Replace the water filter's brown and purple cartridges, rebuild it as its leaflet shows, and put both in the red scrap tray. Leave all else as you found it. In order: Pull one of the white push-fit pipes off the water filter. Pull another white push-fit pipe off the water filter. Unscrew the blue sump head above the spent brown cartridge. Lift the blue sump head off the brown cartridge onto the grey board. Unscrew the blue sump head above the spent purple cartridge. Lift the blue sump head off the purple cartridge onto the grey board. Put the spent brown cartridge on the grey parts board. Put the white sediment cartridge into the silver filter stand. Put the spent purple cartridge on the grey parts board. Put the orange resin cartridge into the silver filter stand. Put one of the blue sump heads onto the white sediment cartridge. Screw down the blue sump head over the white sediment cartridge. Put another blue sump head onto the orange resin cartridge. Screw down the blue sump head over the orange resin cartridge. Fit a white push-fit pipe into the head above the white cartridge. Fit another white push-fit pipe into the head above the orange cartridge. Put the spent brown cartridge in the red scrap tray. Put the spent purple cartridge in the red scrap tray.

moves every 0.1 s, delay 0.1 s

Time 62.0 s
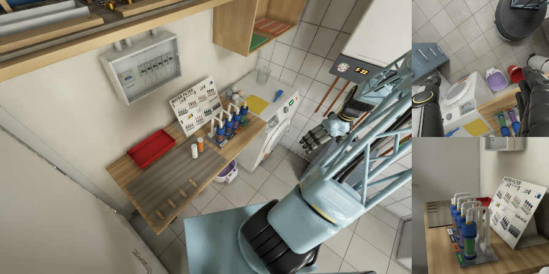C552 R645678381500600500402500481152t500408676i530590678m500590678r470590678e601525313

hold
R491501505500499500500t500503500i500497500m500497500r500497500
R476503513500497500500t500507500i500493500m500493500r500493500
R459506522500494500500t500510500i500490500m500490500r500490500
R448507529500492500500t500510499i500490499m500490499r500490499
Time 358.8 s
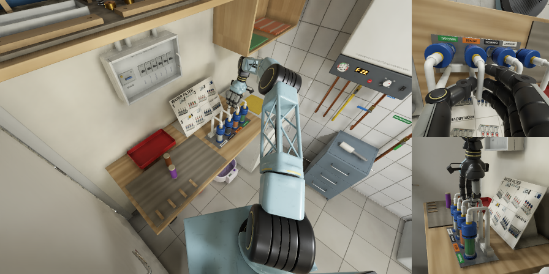C552 R550707487485598485434479428008t500483676i530515678m500514678r470513678e566599389

R500500500t500520491i500488495m500489496r500488495
R500502500t500523489i500487495m500487495r500487494
R500503500
R500504500
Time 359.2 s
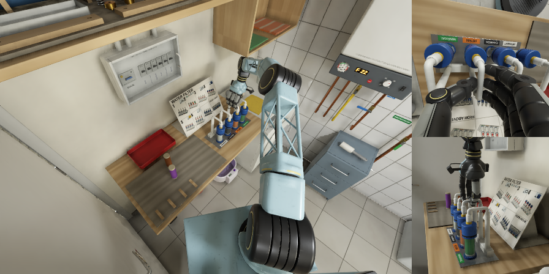C552 R550708487485598485434479428006t500484675i530514678m500513677r470513678e566599389

R500504499t500522490
R500505499
R500505500
R500504500
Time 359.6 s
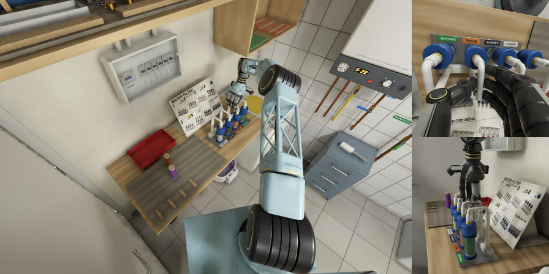C552 R550709487485598485434479428006t500484675i530514678m500513677r470513678e566600390

R499504500
R500504500
hold
hold
R499502500
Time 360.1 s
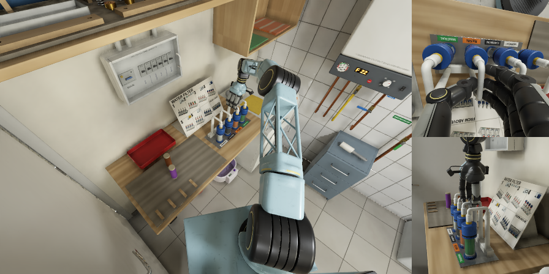C552 R550709487485598485434479428006t500484675i530514678m500514677r470513678e566601390

R499501500
R499499500
R499498500
hold
hold
R500498500
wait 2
Rt500511496i500493498m500494498r500493498
Rt500501500i500499500m500499500r500499500
Rt500499500i500501500m500501500r500501500
hold
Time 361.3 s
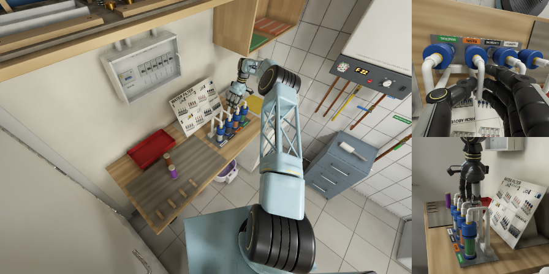C552 R550709487485598485434479428010t500482676i530516678m500515678r470514678e566600389

Rt500500499i500501499m500501499r500501499
Rt500500499
Rt500496499i500505499m500505499r500505499
Rt500491499i500508500m500508500r500509500
Rt500487500i500511501m500511501r500512501
Rt500487501i500511501m500512501r500513501
